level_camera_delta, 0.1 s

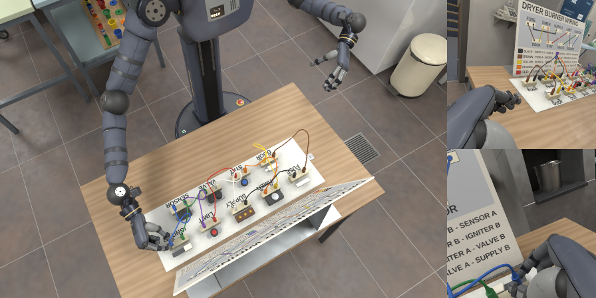R -219 1082 230, 81 56 -17, -12 -12 -99, 0, tips 18 38 124, 16 59 125, 6 45 63, -10 43 56, -22 42 51. L 310 990 812, -76 59 -27, -27 9 96, 96, tips 15 12 123, 21 -106 124, 4 -106 125, -13 -107 122, -28 -104 102. Camera 1131, -4 89 46, 100 4 0

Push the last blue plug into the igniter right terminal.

R501509501501500501501t498514495i502485494m500500500r500500500l501499501 L500500499500500500500
